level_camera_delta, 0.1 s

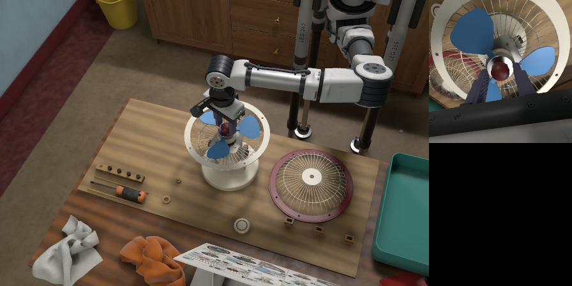R -56 1064 777, 0 100 -1, -74 0 67, 42. Base. Camera 1297, -7 83 56, 100 8 0

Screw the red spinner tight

R500500500500447500500 B500500500
